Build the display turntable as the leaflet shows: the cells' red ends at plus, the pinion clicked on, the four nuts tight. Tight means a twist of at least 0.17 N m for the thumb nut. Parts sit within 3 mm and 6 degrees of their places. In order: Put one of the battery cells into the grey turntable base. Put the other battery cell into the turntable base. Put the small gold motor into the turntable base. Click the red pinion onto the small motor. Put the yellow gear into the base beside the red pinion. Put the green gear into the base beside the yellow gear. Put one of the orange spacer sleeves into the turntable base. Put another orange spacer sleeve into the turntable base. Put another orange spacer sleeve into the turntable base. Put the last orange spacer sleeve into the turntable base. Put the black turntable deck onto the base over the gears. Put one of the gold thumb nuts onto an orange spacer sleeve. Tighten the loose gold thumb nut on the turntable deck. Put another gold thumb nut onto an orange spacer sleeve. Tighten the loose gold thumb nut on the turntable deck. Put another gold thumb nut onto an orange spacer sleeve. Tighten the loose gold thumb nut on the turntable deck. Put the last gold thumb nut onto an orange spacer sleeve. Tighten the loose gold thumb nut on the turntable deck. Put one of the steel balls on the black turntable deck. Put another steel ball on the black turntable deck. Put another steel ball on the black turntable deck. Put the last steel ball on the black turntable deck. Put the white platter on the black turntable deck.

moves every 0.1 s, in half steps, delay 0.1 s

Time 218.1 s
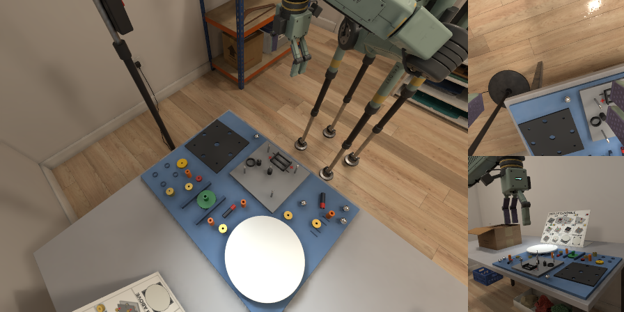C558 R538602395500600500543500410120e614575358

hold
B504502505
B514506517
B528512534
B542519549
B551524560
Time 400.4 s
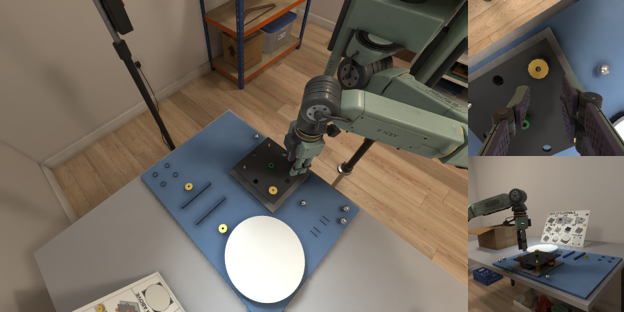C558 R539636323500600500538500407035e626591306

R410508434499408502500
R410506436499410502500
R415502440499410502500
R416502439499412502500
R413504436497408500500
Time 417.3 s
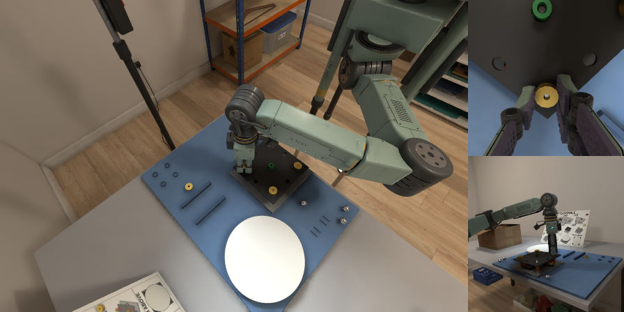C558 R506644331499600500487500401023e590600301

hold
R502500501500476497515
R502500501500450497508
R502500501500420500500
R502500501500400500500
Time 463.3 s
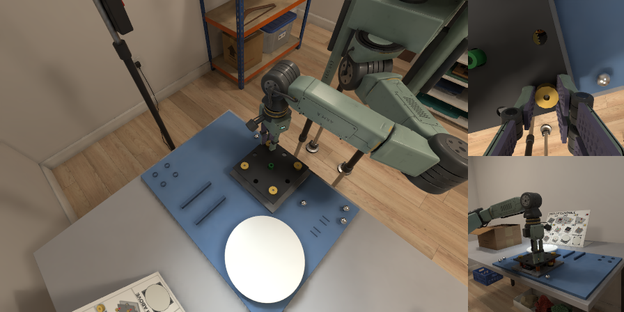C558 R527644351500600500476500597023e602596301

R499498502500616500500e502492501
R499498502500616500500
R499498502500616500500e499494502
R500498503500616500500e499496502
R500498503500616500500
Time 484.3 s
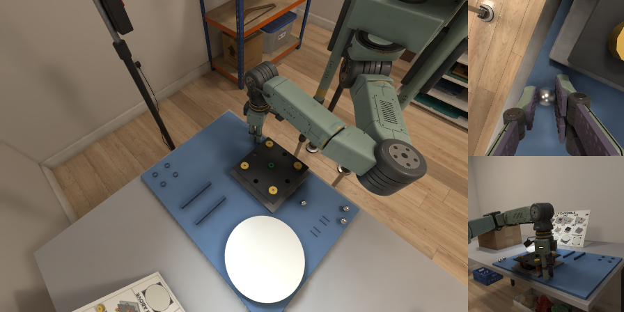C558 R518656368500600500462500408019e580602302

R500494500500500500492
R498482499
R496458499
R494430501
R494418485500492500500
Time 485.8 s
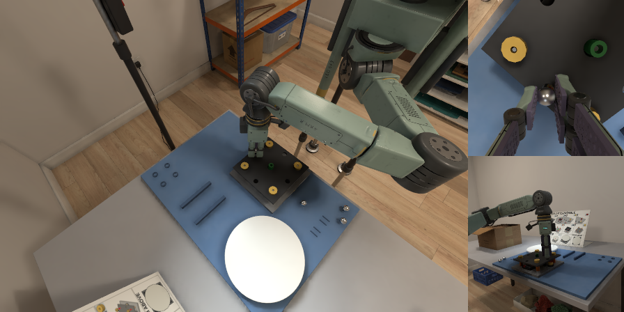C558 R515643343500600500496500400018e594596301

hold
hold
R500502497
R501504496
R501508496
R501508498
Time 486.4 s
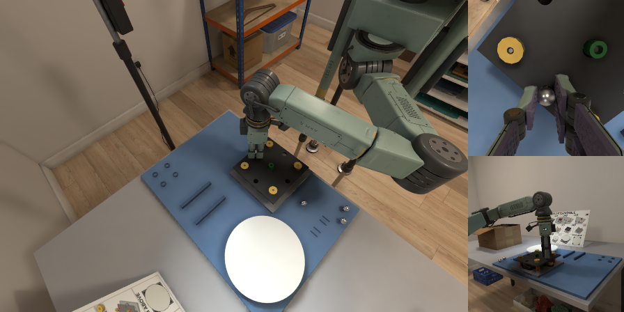C558 R515644342500600501496501400018e594597301

hold
hold
hold
R500500500500500500514
R500500500500500500512
hold
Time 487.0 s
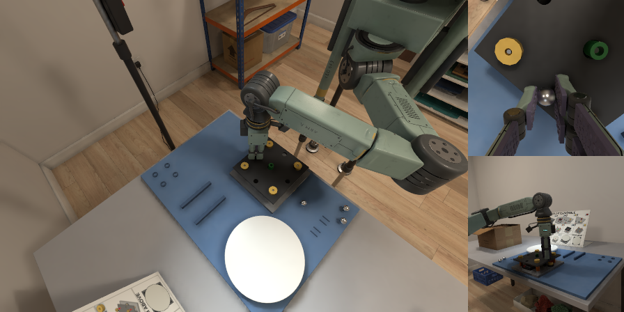C558 R515644342500600500496500400023e594597301

hold
hold
hold
R500492500
R500478500
R507462488500494500500
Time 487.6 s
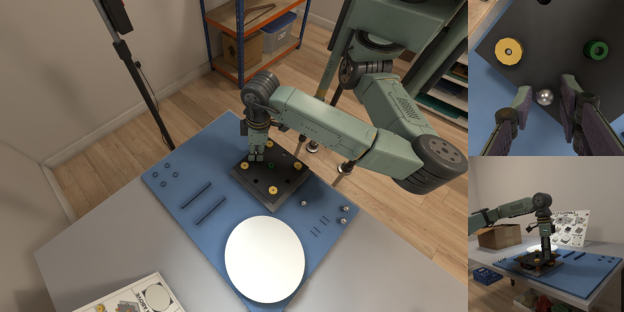C558 R515643342500600501496501400031e594596301

R522454469499486502500
R545462444500478500500
R564486423500476500500
R575506411500474500500e611490514
R582512406498472499500e619480523
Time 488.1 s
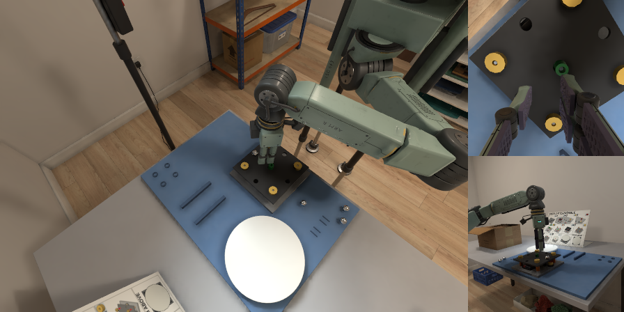C558 R525636330499600500511500401031e613594303

R583510408498470499500e609490527
R580514405501472498500e594512526
R571532413501472498500
R556556435498474499500
R539564460498480499500
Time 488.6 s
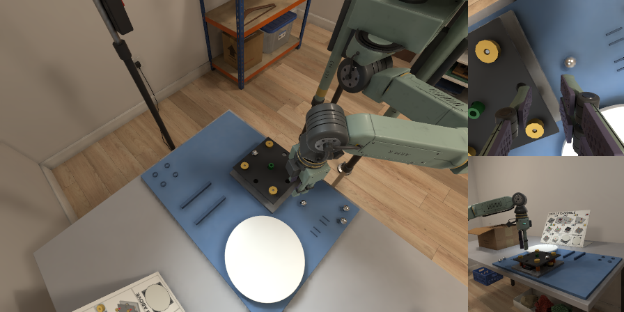C558 R545641307499600501536501407031e636596309

R519552482498488499500
R505530497498494499500
R502514501
hold
hold
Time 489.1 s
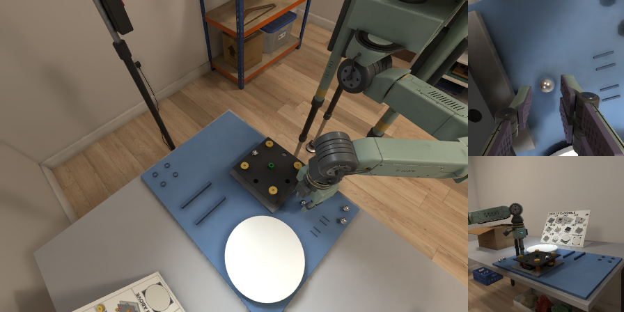C558 R549651304500600500543500410031e638600310

hold
R502512501
R506524502
R506528502
R503522500
R500514500
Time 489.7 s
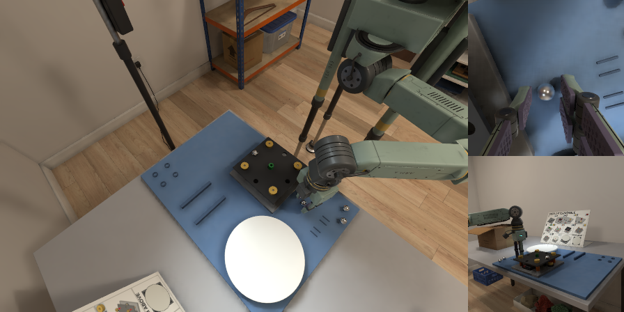C558 R550655304500600500543500410031e640602310

hold
hold
hold
R500500500500500500481
hold
hold
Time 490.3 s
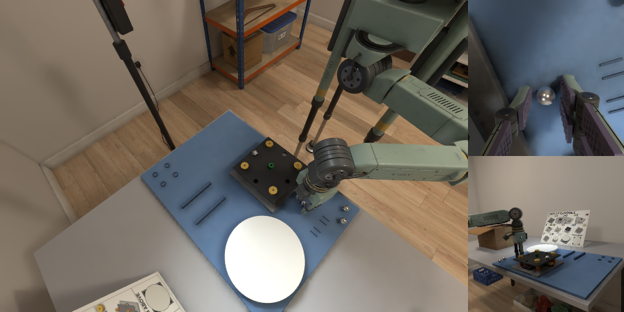C558 R550656304500600500543500410028e640603310

hold
hold
hold
R500494500500500500492
R500480500
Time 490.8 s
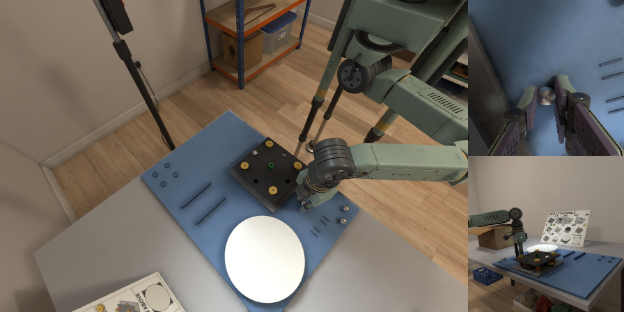C558 R550656304500600500543500410018e640603310

R499454502
R497426508
R483416525
R463426550
R450462563
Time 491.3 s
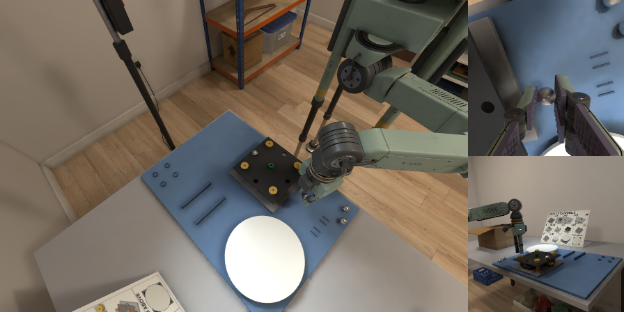C558 R548641307500600500543500410018e635594309

R450500560
R462524544502500501500
R481530521
R495522506
R500510500
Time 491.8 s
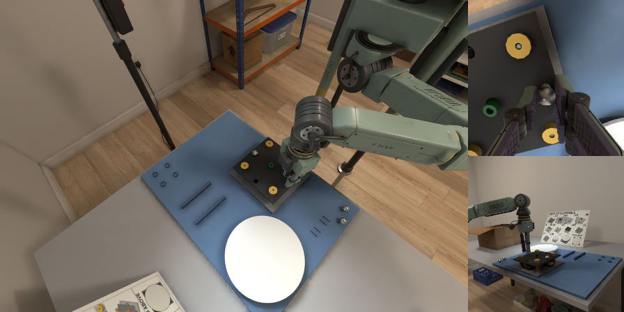C558 R538642318500600500543500410018e627593306

hold
hold
R500502500
R498504499
R498506499
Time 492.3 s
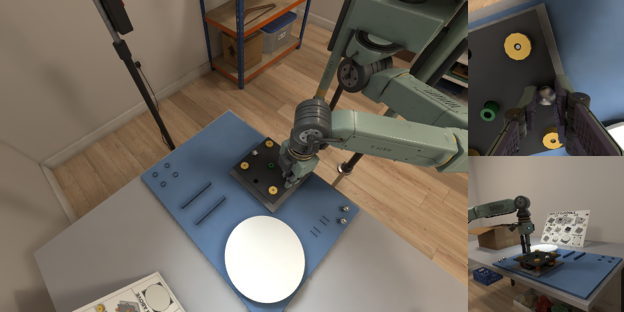C558 R538644318500600500543500410018e627594306

hold
R500502500
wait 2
R500500500500500500514
R500500500500500500513
hold
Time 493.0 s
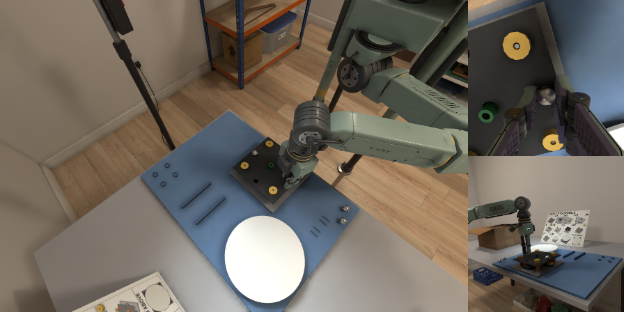C558 R538644318500600500543500410021e627594306

hold
hold
hold
R500492500
R500480500
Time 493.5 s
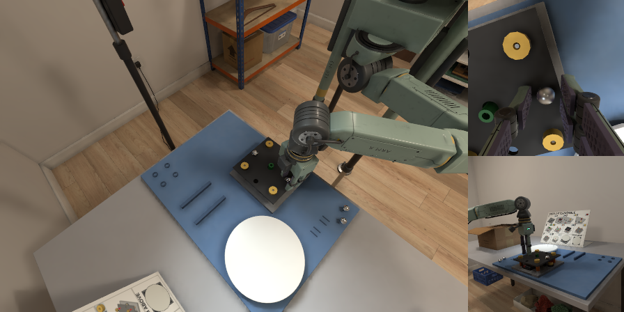C558 R538644318500600500543500410031e627594306

R511462496500496500500
R530450488500492500500
R558456475500488500500
R583480466500486500500
R601504460500484500500
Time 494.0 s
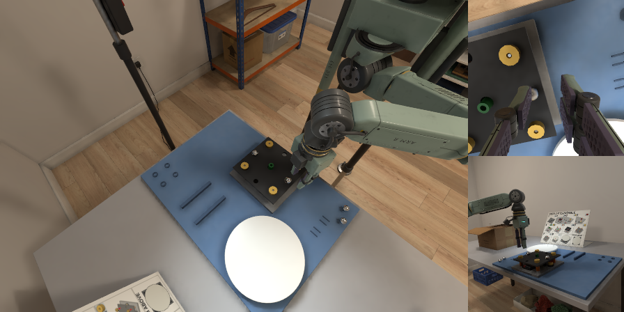C558 R549635314499600500550500413031e638591311

R608516453500484500500
R608518450501484498500e599504565
R606518446500484497500e588482572
R592530451500484497500e571496561
R569554465498484499500e549526541
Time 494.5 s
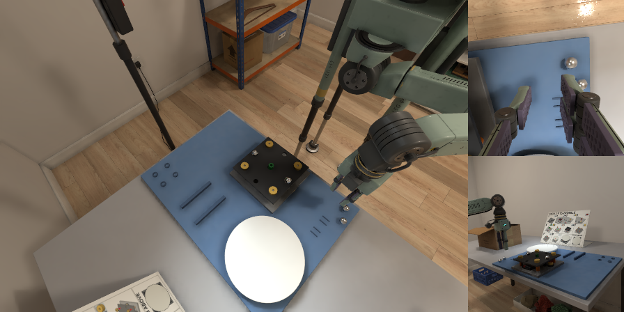C558 R575640301500600500562500421031e661594327

R538564481500488500500e528534522
R515554494500492500500
R503532500
hold
hold
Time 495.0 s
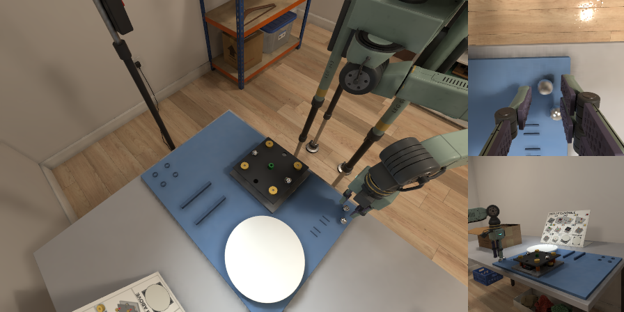C558 R580651299499600500566501425031e665600330

hold
R499512502
R499526502
R499530502
R500524503
hold
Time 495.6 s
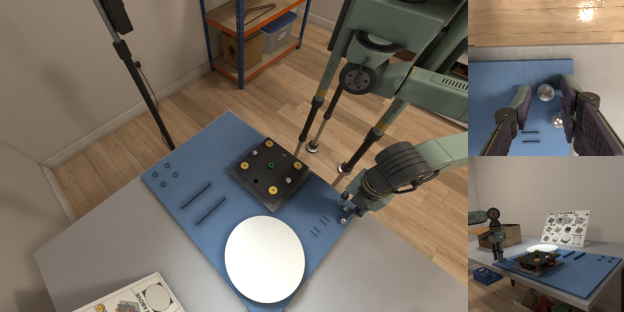C558 R580655299500600500566500425031e665602330

R500506500
hold
R500500500
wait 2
R500500500500500500480
hold
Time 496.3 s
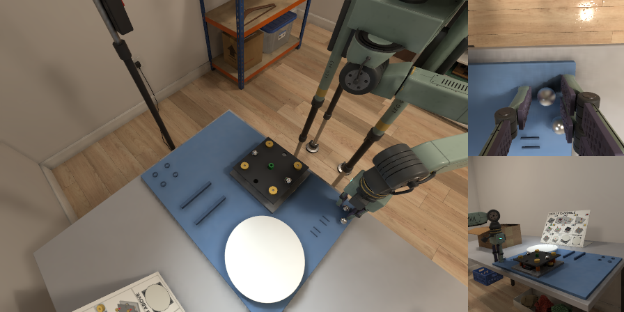C558 R580656299499600500566500425031e666602330

hold
hold
hold
hold
R500498500
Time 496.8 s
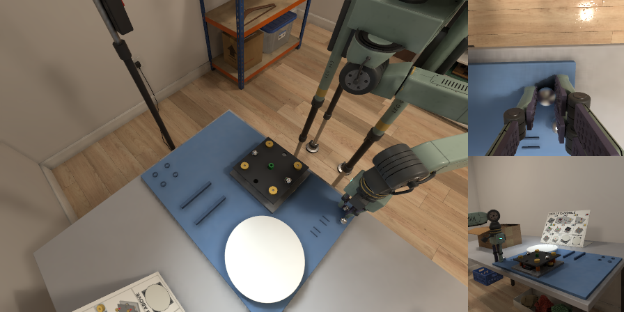C558 R580656299499600500566500425018e666602330

R500484500500500500492
R500466500
R494436508
R482416519
R457422545
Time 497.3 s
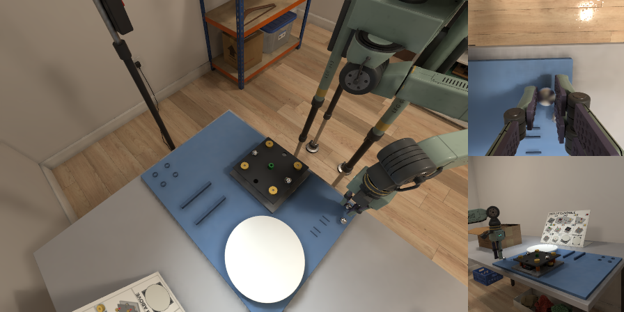C558 R580647300499600500566500425018e664596329

R430448569
R414474583
R413490587
R414498590e424462455
R414500593
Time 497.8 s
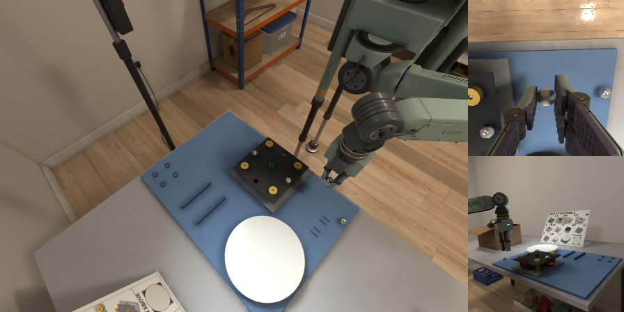C558 R561637319500600499566499425018e649586319

R414498595
R417498592
R430512579
R447528557
R474532530502500501500e460496489
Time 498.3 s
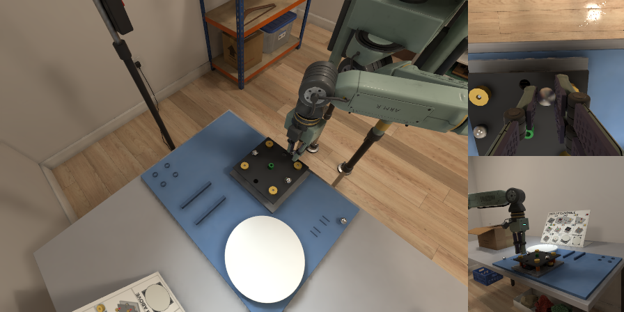C558 R541638340500600499566499425018e625578310

R493528509
R500518500
hold
hold
hold
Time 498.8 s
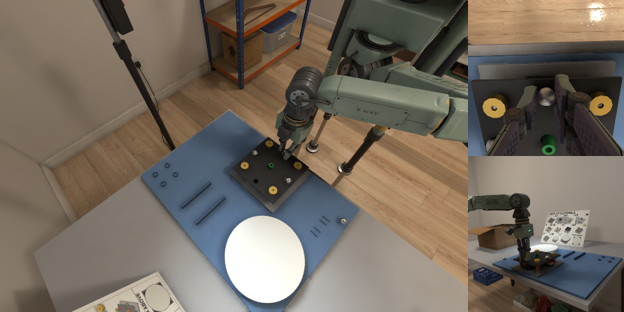C558 R539643343500600500566500425018e623578309

R498502499
R497504498
R495504496
R494504498
hold
hold
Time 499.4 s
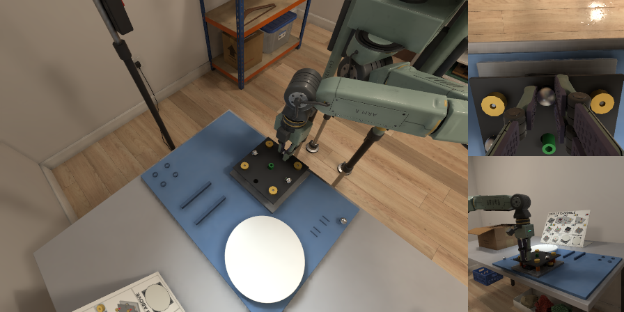C558 R538644342500600500566500425018e622578309

hold
R500500500500500500515
R500500500500500500513
hold
hold
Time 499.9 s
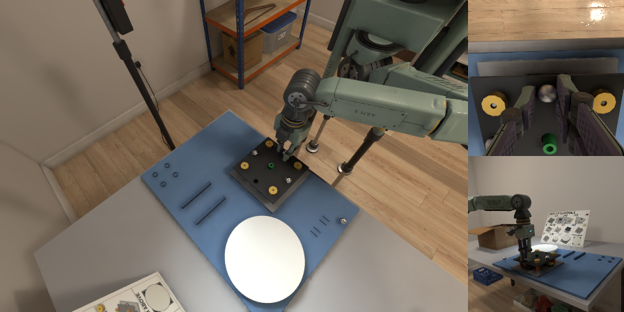C558 R538644342500600500566500425030e622578309

hold
hold
R500494500
R500480500
R509464489500498500500
R525450469500496500500
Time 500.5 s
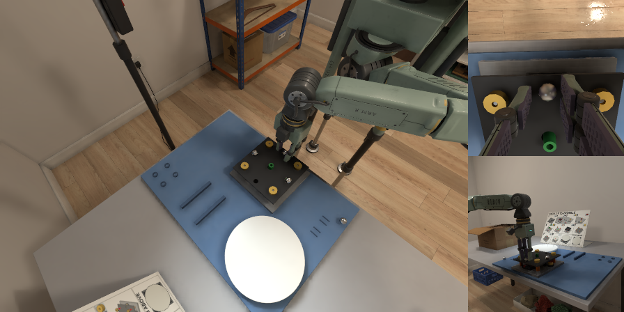C558 R538642342500600500566500425031e624577310

R545458444500496500500
R560480418500494500500
R568502404501494498500e589532529
R569510397501492498500e582532532
R568510398498494499500e568530531
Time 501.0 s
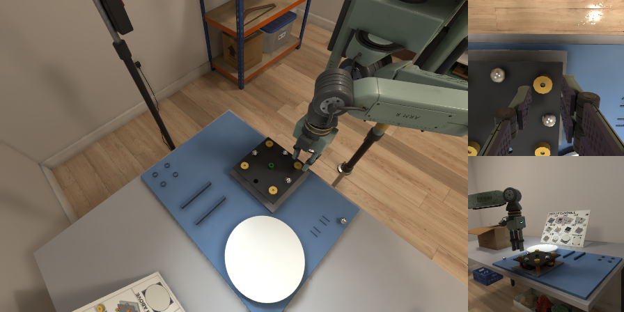C558 R552635324499600501570501428031e644583316

R568510398498494499500e560528530
R573510395498494499500
R578512391498492499500
R569528407498492499500
R551558428498494499500
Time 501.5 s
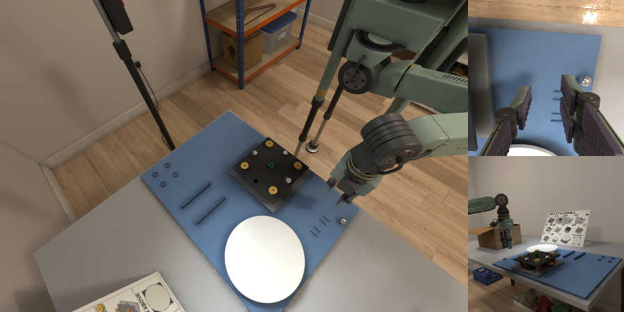C558 R570638297499600501574501433031e657591323

R531570458498496499500
R512556484
R504534498
R500514500498498499500
R500504500
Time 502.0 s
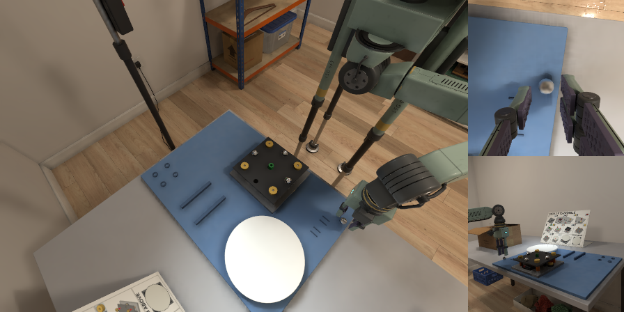C558 R576651290500600500576500435031e659597324

hold
hold
R498512499
R497524500
R499528502
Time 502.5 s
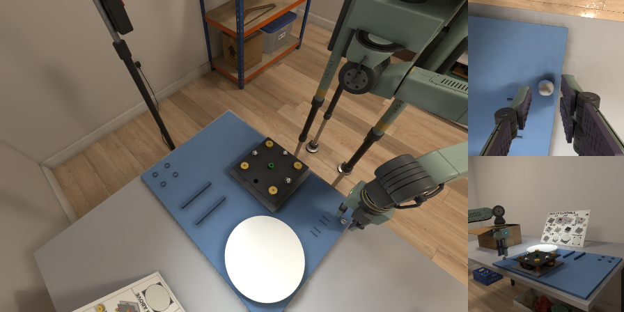C558 R576652290500600500576500435031e659598324

R500524500
R500514500
hold
hold
hold
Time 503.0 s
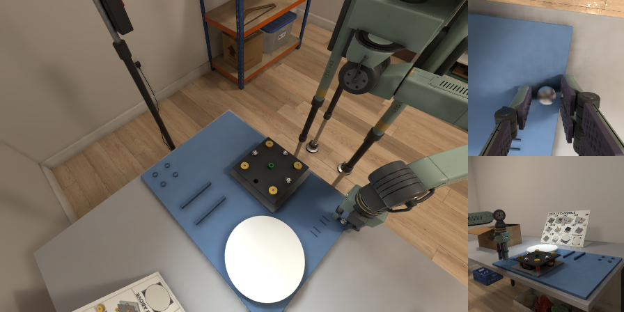C558 R576656290500600500576500435031e659600324

R500500500500500500480
hold
hold
hold
hold
hold
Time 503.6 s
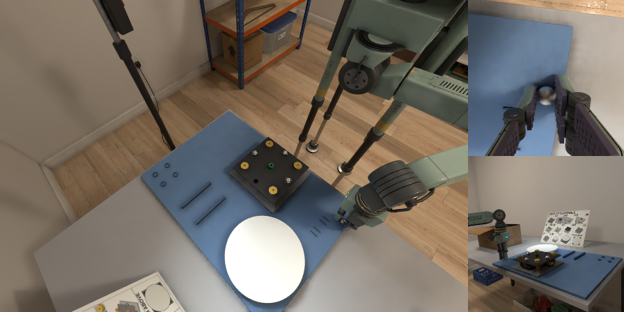C558 R576656290500600500576500435018e659600324

R500490500
R501474498500500500492
R492444504
R479410514
R452406528
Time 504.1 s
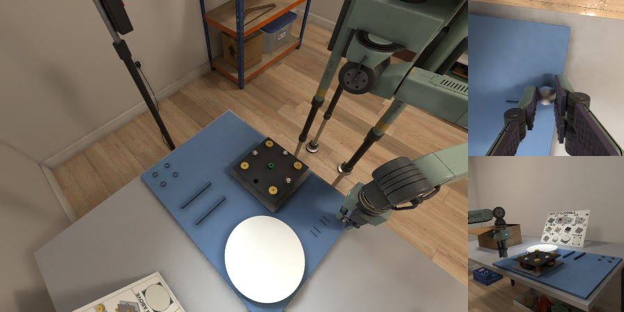C558 R575649291500600500576500435018e658595323

R418428540
R389464550
R380488558e404466450
R376496563
R379496563
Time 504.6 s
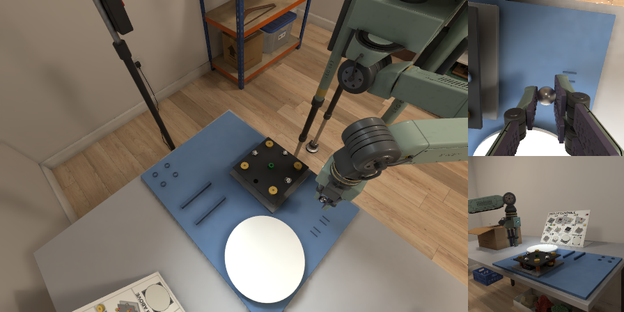C558 R551636302501600500576499435018e637584312

R379498560
R377502556
R388510549
R405522542
R434528529
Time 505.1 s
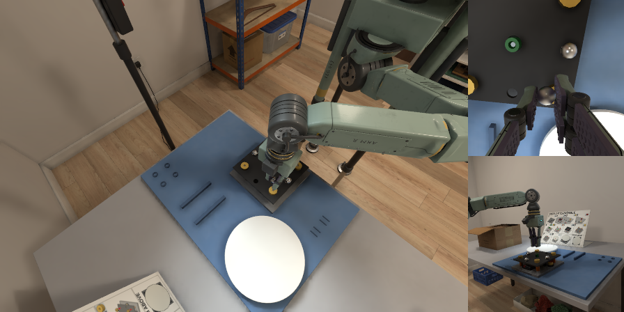C558 R521637316501600500576499435018e607581305

R467532512
R492526501
hold
hold
hold
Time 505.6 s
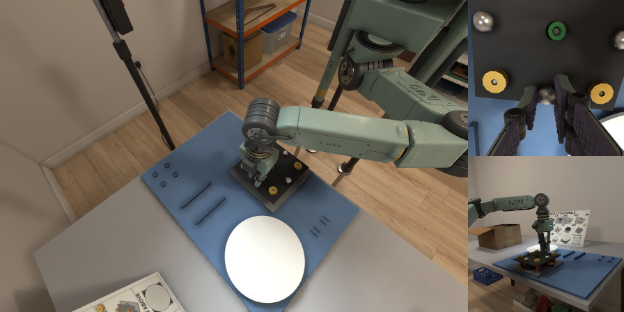C558 R514642319500600500576500435018e603583304

R498506496
R497510495
R497514498
R498512499
R500508500
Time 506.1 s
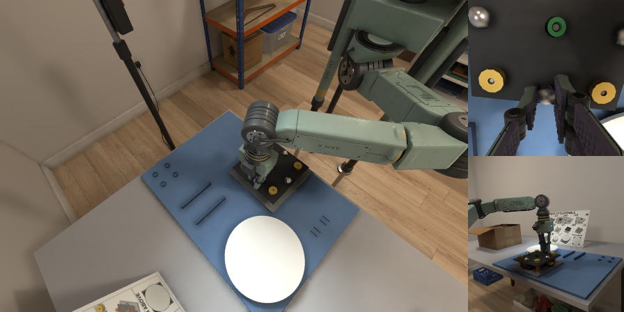C558 R514644319500600500576500435018e603584304

hold
hold
R498502499500500500514
R498502499500500500510
hold
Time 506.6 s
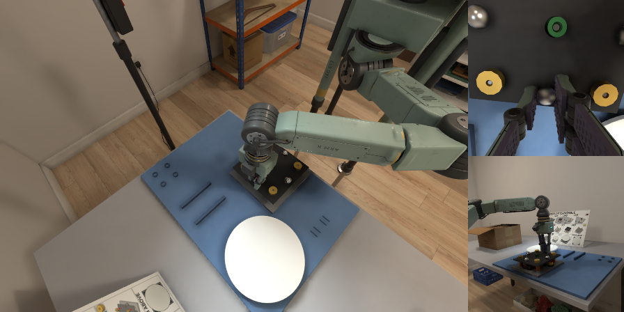C558 R514645319500600500576500435023e603585304

hold
hold
hold
R500492500
R501478498
R504460495499492504500
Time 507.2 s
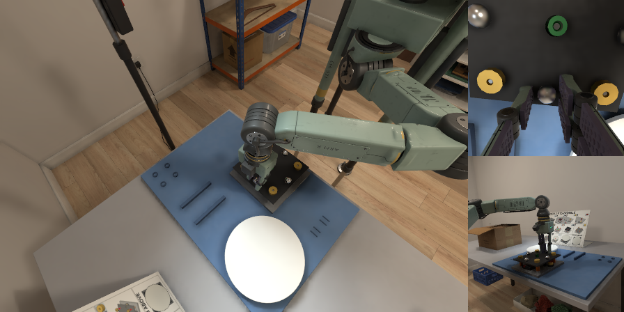C558 R514643318500600500576500435028e603584304

R509448489501478508500
R513452480506460515500e550478511
R518468474509442520500e567490512
R519486469511432524500
R520494468514432524500
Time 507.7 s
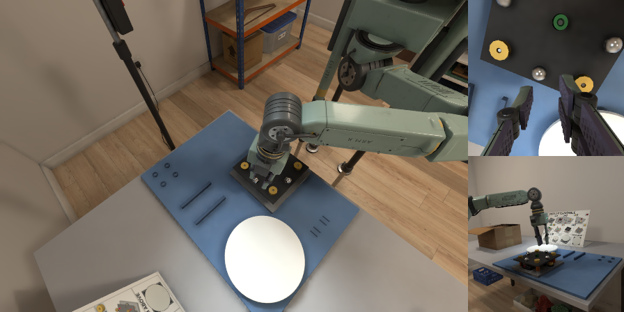C558 R517634313486599502594514469028e616581307

R520498465519432525500
R521500463521432525500
R521502463525432523500
R523498465528436522500
R523498465531436522500
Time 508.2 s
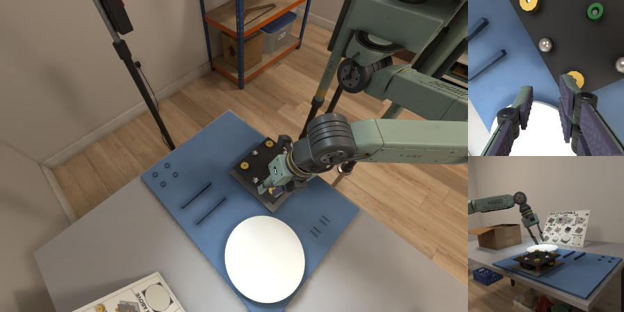C558 R523633304463593506589534531028e635587311

R524500463534436522500
R523500462537438521500
R523500462539440521500
R523500462542442521500e553534527
R521500463545446520500e544532525
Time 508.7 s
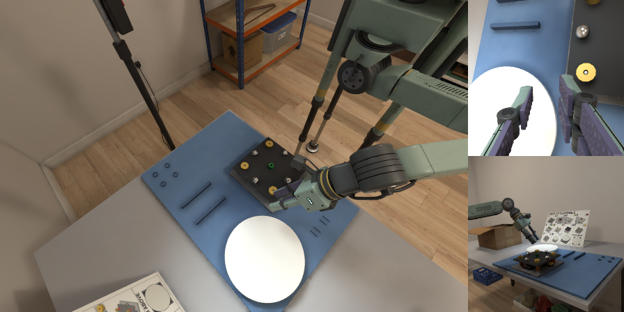C558 R529633295442581509550527582028e650596317

R520500465546448519500
R521500463551448520500
R523500465552450518500
R524500463555452518500
R523500465556456516500
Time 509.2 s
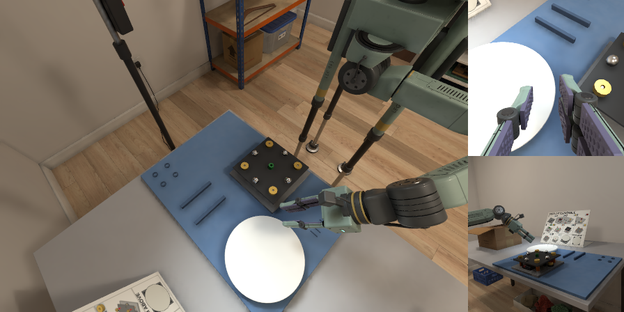C558 R534633286425565512506489599028e659606323

R523502462558458517500
R523502465560462517500
R523500465562464518500
R524500463565466518500
R526502464566470516500
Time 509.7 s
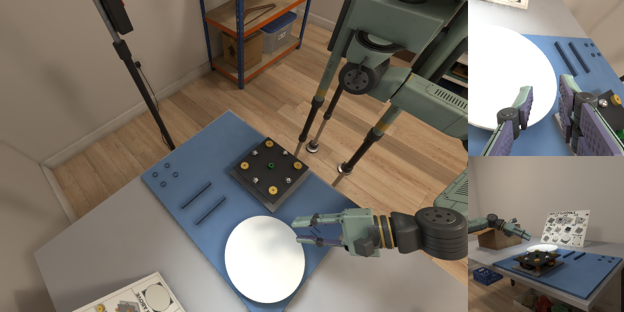C558 R540633276412545514481438576028e663616327

R526504464569472516500
R523506465569476516500
R520510465569478516500
R519514466567482515500
R518524471557486512500
